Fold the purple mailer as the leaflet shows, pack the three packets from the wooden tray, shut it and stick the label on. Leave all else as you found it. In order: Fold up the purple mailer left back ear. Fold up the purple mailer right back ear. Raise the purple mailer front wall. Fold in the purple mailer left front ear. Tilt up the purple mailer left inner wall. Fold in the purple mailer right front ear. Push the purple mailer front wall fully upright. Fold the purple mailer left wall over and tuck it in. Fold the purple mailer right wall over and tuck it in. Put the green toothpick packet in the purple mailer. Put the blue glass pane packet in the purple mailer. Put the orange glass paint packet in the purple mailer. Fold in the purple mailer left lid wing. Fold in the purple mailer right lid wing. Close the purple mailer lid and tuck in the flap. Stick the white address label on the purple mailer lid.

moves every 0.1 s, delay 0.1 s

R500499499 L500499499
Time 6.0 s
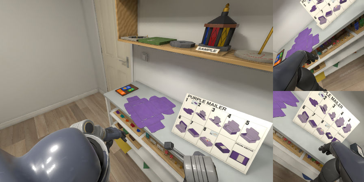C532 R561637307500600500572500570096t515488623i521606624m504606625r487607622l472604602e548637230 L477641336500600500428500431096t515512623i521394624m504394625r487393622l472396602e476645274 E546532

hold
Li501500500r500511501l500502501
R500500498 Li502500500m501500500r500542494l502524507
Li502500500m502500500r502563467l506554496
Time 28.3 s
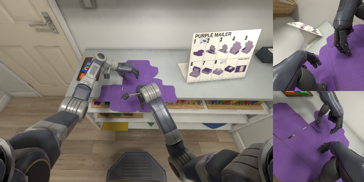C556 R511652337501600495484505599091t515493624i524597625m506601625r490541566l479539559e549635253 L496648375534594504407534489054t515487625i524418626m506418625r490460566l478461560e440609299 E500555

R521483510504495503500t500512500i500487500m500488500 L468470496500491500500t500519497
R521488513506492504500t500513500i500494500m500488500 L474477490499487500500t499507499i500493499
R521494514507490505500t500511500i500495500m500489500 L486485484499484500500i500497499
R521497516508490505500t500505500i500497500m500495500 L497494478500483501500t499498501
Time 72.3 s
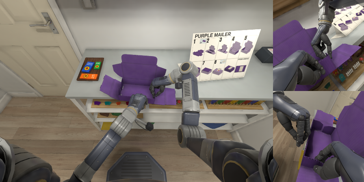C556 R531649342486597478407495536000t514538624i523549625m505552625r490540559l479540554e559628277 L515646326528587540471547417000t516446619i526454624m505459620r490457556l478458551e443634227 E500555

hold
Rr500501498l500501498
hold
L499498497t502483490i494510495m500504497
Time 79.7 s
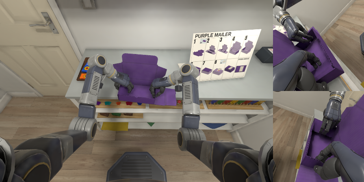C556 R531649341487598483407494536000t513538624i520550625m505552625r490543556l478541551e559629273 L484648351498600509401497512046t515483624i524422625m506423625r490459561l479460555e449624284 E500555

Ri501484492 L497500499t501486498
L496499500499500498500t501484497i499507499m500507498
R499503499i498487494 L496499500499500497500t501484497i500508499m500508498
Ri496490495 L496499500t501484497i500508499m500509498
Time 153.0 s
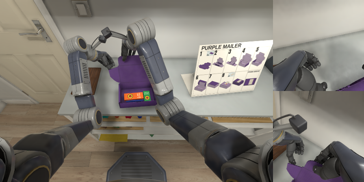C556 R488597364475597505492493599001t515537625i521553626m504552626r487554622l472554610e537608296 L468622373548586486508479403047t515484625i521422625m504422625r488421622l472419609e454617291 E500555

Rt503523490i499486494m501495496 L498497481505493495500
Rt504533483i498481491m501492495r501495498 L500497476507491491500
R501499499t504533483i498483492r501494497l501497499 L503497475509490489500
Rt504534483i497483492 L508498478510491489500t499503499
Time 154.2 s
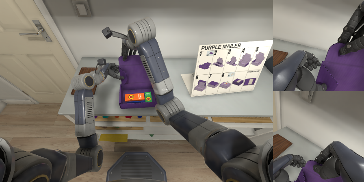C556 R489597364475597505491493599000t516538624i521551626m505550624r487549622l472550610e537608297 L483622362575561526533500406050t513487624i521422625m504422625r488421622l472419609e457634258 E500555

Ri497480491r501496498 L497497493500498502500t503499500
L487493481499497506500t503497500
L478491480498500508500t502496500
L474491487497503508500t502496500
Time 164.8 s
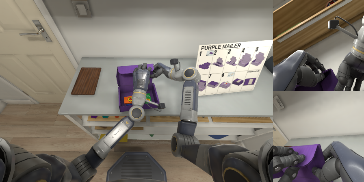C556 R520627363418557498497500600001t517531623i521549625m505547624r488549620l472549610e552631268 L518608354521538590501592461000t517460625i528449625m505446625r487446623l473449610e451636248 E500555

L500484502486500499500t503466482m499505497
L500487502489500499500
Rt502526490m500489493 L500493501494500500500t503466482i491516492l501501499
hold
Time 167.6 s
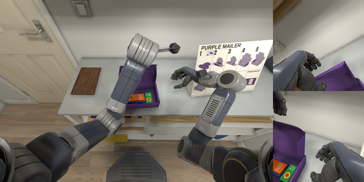C556 R554618340451587508493487599040t515519624i521574625m504574625r488575621l472577609e558633263 L510593353504598520511519402043t515482624i521424625m504424625r488423622l472421609e477613289 E500555

R512492476504499486500 L492504514488500499500
R509493481503499489500 L494507508492500500500
R504496490502499494500 L497504503
hold
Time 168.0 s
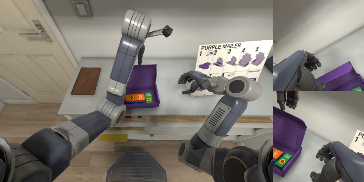C556 R560615331469594513490483598040t515519624i521574625m504574625r488575621l472577609e559634260 L507595359505600501511500401043t515482624i521424625m504424625r488423622l472421609e479606295 E500555

hold
L505503503501503500500
L509506505501505500500
R499499499 L507508493502504500500
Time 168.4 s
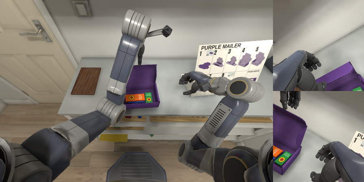C556 R561615330471595514489482598040t515519624i521574625m504574625r488575621l472577609e559634260 L507596360505600501510500400043t515483624i521424625m504424625r488423622l472421609e479606295 E500555

L504509479503502500500
L502510472503500500500
L501510471504500500500t502499500
L501512472506500500500
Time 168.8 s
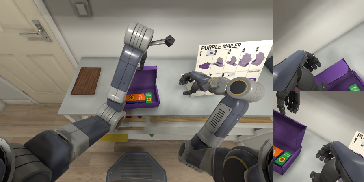C556 R561615330471595514489482598040t515519624i521574625m504574625r488575621l472577609e559634260 L510599353505600504506504400043t514483624i521424625m504424625r488423622l472421609e478611291 E500555

L501514474508500501500
L501517477511500501500
L500520479514500501500t499501500
L500519483516500501500m501499501
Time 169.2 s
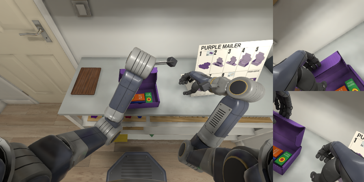C556 R561615330471595514489482598040t515519624i521574625m504574625r488575621l472577609e559634260 L510605343504598517506517402043t516482624i521424625m504424624r488423622l472421609e473622280 E500555

L500517488516499501500
L500521491513500501500
L500526492509500501500m500501501
L500529491m500502501
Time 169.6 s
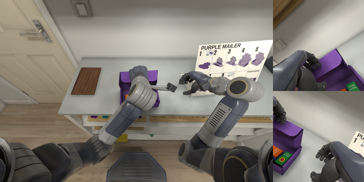C556 R561615331471595514489482598040t515519624i521574625m504574625r488575621l472577609e559634260 L511612338502591541506540409045t515483624i521424625m504422625r488423622l472421609e464632265 E500555

L500529491
L500527491502500500500
L500523490504500500500
R499499498500500500500 L500513492503500500500
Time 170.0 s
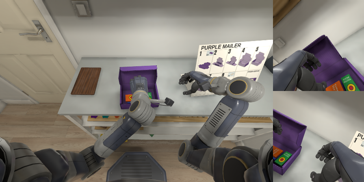C556 R561615330471595514489482598040t515519624i521574625m504574625r488575621l472577609e559634260 L511624334502589545506544411044t515483624i521424625m504424626r488423622l472421609e456635254 E500555

hold
hold
hold
hold
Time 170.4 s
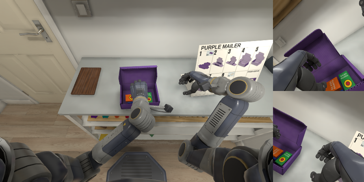C556 R561615330470595514489482598040t515519624i521574625m504574625r488575621l472577609e559634260 L511627333502588547506547412044t515483624i521424625m504424626r488423622l472421609e454636250 E500555

L499486496
L500472493
L501462492
L500455493
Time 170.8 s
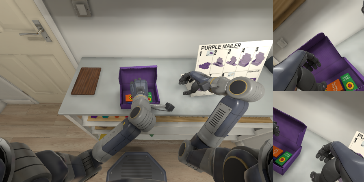C556 R561615330470595514489482598040t515519624i521574625m504574625r488575621l472577609e559634260 L511621332502588547506547412044t515483624i521424625m504424626r488423622l472421609e456635253 E500555

L499452500498500500500
L499453509495500500500
L498459519493500499500
L497467527491500499500
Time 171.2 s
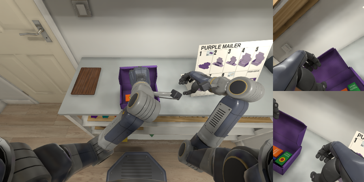C556 R561615330470595514489482598040t515519624i521574625m504574625r488575621l472577609e559634260 L511601332502590544506544410044t515483624i521424625m504424626r488423622l472421609e468629268 E500555

L496480535487500499500
L496491541484500499500
L496497544483500499500
L496501542484500498500
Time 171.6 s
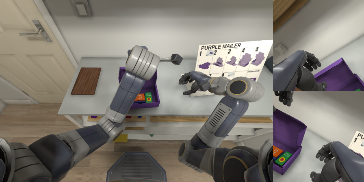C556 R561615330470595514489482598040t515519624i521574625m504574625r488575621l472577609e559634260 L510592346503597526506525403044t515483624i521424625m504424626r488423622l472421609e478616285 E500555

L496509530487500498500
L497515517491500499500
L498511507495500500500
L499504501
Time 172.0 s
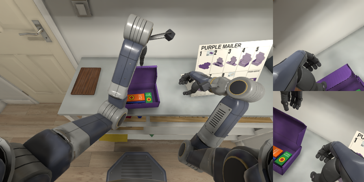C556 R561615330470595513489482598040t515519624i521574625m504574625r488575621l472577609e559634260 L509596359505600505506504400044t515483624i521424625m504424626r488423622l472421609e480608293 E500555

hold
hold
L499503498
L499506496
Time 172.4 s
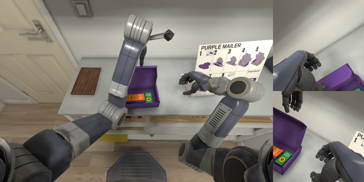C556 R561615330470595514489482598040t515519624i521574625m504574625r488575621l472577609e559634260 L509597360504600503506503400044t515483624i521424625m504424626r488423622l472421609e480608293 E500555

L500506488501500500500
L501507480502500500500
L501509475503500500500
L501511474504500500500
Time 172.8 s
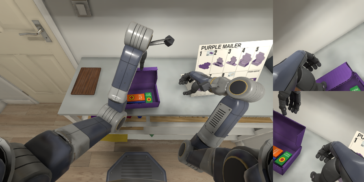C556 R561615330470595513489482598040t515519624i521574625m504574625r488575621l472577609e559634260 L510600355504600505506505400043t515483624i521424625m504424626r488423622l472421609e479612290 E500555

L501513474506500500500
L501514475508500501500
L500515477512500501500t501501501
L500516480514500501500
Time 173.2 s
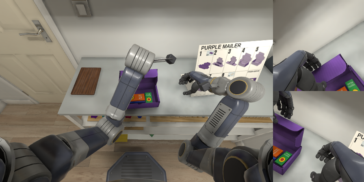C556 R561615330470595513489482598040t515519624i521574625m504574625r488575621l472577609e559634260 L510605345504599514506514401043t515482624i521424625m504424626r488423622l472421609e476621280 E500555

L500516485515499501500
L500515489515499501500
L499520491512500501500t500500499
L499526492507500501500m499501500
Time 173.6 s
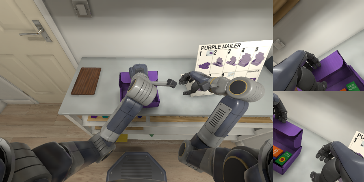C556 R561615331470595514489482598040t515519624i521574625m504574625r488575621l472577609e559634260 L511610339503593538506537408044t515483625i521424625m504423625r488423622l472421609e466630267 E500555

L500530491
L500528491m499501500
L500526490501500500500
L500521490504500500500
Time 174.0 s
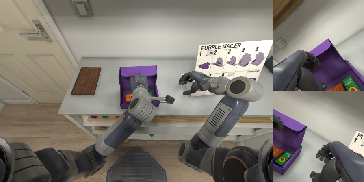C556 R561615331470595513489482598040t515519624i521574625m504574625r488575621l472577609e559634260 L511621335502590544506543410044t516483624i521424625m503424625r488423622l472421609e459635256 E500555

L500512492m501500500
hold
hold
hold
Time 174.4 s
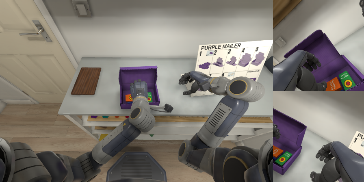C556 R561615330470595514489482598040t515519624i521574625m504574625r488575621l472577609e559634260 L511627333502588547506547412043t515483624i521424625m504424625r488423622l472421609e454636250 E500555

hold
R493489499503501499500t500498500i500502500m500502500r500502500l500502500 L487497495498502495500
R487479499506503497500 L475495491495503490500
R481470500509504495500 L467495488493503487500
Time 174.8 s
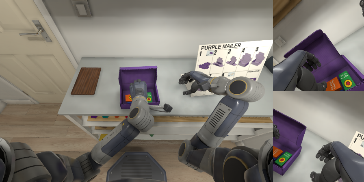C556 R559614330471594515489481598040t515519624i521574625m504574625r488575621l472577609e558634260 L509627332505589545506545411043t516483624i521424625m504424625r488423622l472421609e452636248 E500555

R477466501510504495500 L463494489493503486500
R472468503509504495500 L462494492493502485500
R467472506507504495500 L462494495493500485500
R463479509504502496500 L462494499494498485500
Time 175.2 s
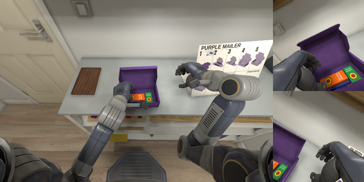C556 R551600332479593529493469595044t515517624i521576625m504576625r488577621l472578609e558632267 L495624328526590535510533406043t515483624i521424625m504424625r488423622l472421609e446636236 E500555

R460485511501501497500 L462495501494497484500
R459488512500501496500 L463496502494498484500
R460489513500501496500 L465496504494498485500
R461492517497501497500 L472495513495497485500
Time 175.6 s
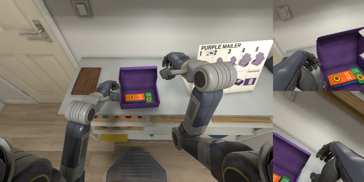C556 R534593337486593533494466594044t515517624i521576625m504576625r488577621l472578609e553627277 L479622328545585528520521404043t515483624i521424625m504424625r488423622l472421609e448635230 E500555

R463496522493501497500 L480496522496496484500
R465500526490501497500 L486496531497495484500
R466503528489500498500 L491497537498494485500
R468504528488500498500 L496497538498494485500
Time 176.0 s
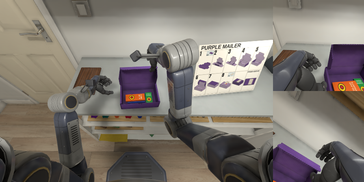C556 R518591347492597523494476597044t515517624i521576625m504576625r488577621l472578609e545619289 L470620337563573526529508405043t515483624i521424625m504424625r488423622l472421609e452636240 E500555

R472506525489500498500 L501497535498494487500
R483511518491500499500 L509498527499496493500
R494515510493500500500 L515499517
R500510504 L512499507
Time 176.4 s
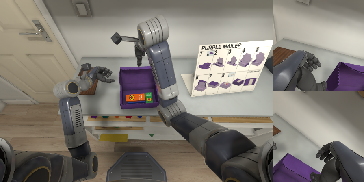C556 R506595357495600506494493600044t515517624i521576625m504576625r488577621l472578609e539610296 L471619353573562528537500407043t515483624i521424625m504424625r488423622l472421609e453636252 E500555

hold
R501500498
hold
R500500499500500500500
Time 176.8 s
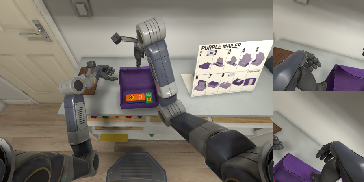C556 R505597358494600503494496600044t515517624i521576625m504576625r488577621l472578609e538610296 L473619355573562529537500407043t515483624i521424625m504424625r488423622l472421609e453635253 E500555

hold
hold
R501499499 L501499499
hold
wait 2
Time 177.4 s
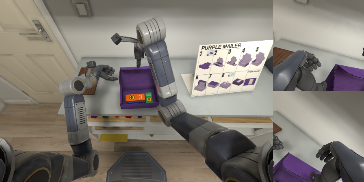C556 R505597358495600503494496600044t515517624i521576625m504576625r488577621l472578609e538610295 L473619355573562529537500407043t515483624i521424625m504424625r488423622l472421609e453635253 E500555

R500502498 L506500497
R500505497 L511499496
R501505495 L511499496
R501503493 L509500495
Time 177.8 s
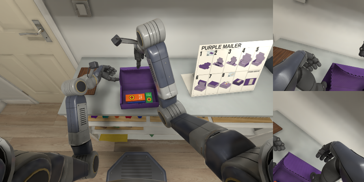C556 R505599358495600503494496600044t515517624i521576625m504576625r488577621l472578609e539611295 L476619354573562529537500407043t515483624i521424625m504424625r488423622l472421609e453636252 E500555

R502505486501500500500 L506503493
R502508479502500500500t500500501 L503505490t500500501
R502511475504500500500 L502506487
R502513473506500500500 L502507487
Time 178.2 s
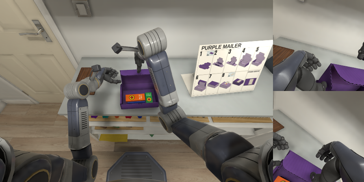C556 R506602351494600506494494600043t516518624i521576625m504576625r488577621l472578609e540615291 L478620351573562529537500407043t515482624i521424625m504424625r488423622l472421609e453636249 E500555

R502514475508500501500t499499500 L502509488
R502515478511500501500t499498500 L501508489
R502516481514500501500 L501508491
R501516484516500501500t499498500 L501508493
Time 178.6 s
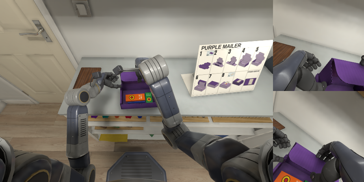C556 R507607342493598521494478597043t515518625i521576625m504576624r488577621l472578609e544625279 L478624346573562529537500407043t515482625i521424625m504424625r488423622l472421609e452636242 E500555

R501518487515500501500m500500501 L501508494
R501519491513500501500m500500502 L501508495
R501522494507500500500 L500509495
R500523496501500500500t500501500 L499509495t500500499
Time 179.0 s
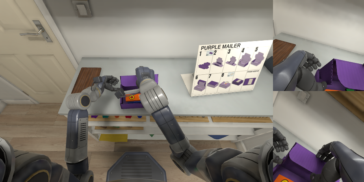C556 R507611338492589544495456589045t514516625i521576625m504576624r488577621l472578609e552634259 L479628344573562529537500407043t515482625i521424625m504424625r488423622l472421609e451636238 E500555

R500519499499500500500t501501500
Ri500501500m500501502
L500500500
Rm500502502
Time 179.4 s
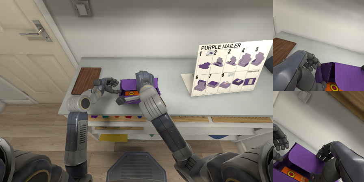C556 R507616337492589545495454589044t515517625i521576625m504575625r488577621l472578609e555636251 L478630343573562529537500407043t515482624i521424625m504424625r488423622l472421609e450636234 E500555

Lt501500501
R500503499m500503502 L500500498
R500503495 L500502497
R500504492 L501504495t500501500
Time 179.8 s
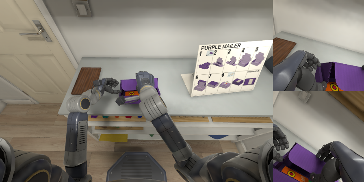C556 R507616336492589545495455589044t515517625i521577625m504575625r488577621l472578609e555636251 L478630343573562529537500407043t515482625i521424625m504424625r488423622l472421609e450636234 E500555

R500505490m500503502 L501505493
R501506488 L500506491
R501506486 L500507491
R501507485m500499499 L500508491t500499500
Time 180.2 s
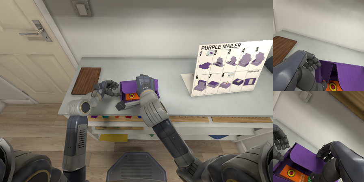C556 R507618331492589544495455589046t515517625i521577625m504579627r488577621l472578609e556636246 L478633339573562529537500407044t515483625i521424625m504424625r488423622l472421609e450635230 E500555

R501507486 L500508491
R501507488m500498499 L500508492
R501507489m500498499 L500507493
R501505492 L500506495
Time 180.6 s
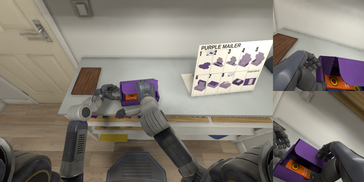C556 R507621325492589544495456589045t515517625i521577625m504578626r488577621l472578609e559636240 L478636336573562529537500407043t515482625i521424625m504424625r488423622l472421609e449634224 E500555

R500503494m500498499 L500504497
R500502496 L501502498
Lt499501500
Rm500499500 L501501499500500500500
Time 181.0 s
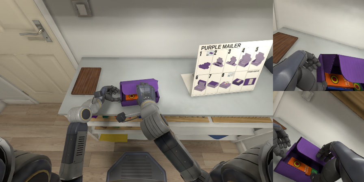C556 R508622323492589544495456589044t515517625i521577625m504577625r488577621l472578609e561636236 L478638335573562529537500407042t516481625i521424625m504424625r488423622l472421609e448633222 E500555

hold
Lt498502500
Rm500499500
hold
Lt497503500
R501501499
hold
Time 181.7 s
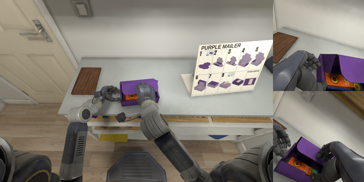C556 R508622323492589544494456589044t515517625i521577625m504576625r488577621l472578609e561636236 L478638335573562529537500407042t516482624i521424625m504424625r488423622l472421609e448633222 E500555

hold
Lt496503500
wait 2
R501501499501499500500 L501503499
R501502500502498500500 L500504499t496504499
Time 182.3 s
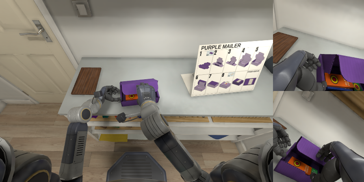C556 R508622323492589544494455589044t515517625i521577625m504576625r488577621l472578609e561636236 L478637335573562529537500407043t516482624i521424625m504424625r488423622l472421609e448633222 E500555

R501504501504498500500 L500504498
R501507501506499501500 Lt495504500
R501510501509500501500 L501503499
R500512502511501501500 Lt494504501
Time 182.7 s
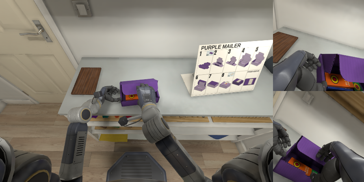C556 R508625324490586550493449586044t515517625i521577625m504575625r488577621l472578609e563635230 L478638335573561529537500407043t517482624i521424625m504424625r488423622l472421609e448633222 E500555

R500515502511500501500m500501501
R500517501511500501500 Lt493504500
R501519500511500501500i500499500m500501500
R500519499511500501500
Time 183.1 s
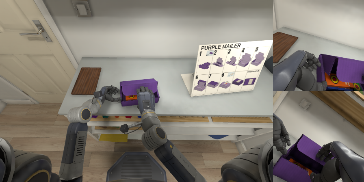C556 R508631325490576564494435576044t515517625i521577625m504576626r488577621l472578609e567632219 L478638336573561529537500407043t517482624i521424625m504424625r488423622l472421609e448633222 E500555

R500520499510500501500 Lt492505500
R500521498508500501500
R501519498506500501500 Lt492505500
R500515499504500501500
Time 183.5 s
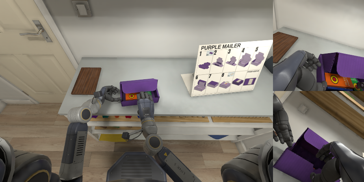C556 R508639325489566574494425566044t515517625i521576625m504576625r488577621l472578609e570629213 L478638336573561529537500407043t516482624i521424625m504424625r488423622l472421609e448633222 E500555

R500511498 Lt491505500
R500509498501500500500
hold
R500501499
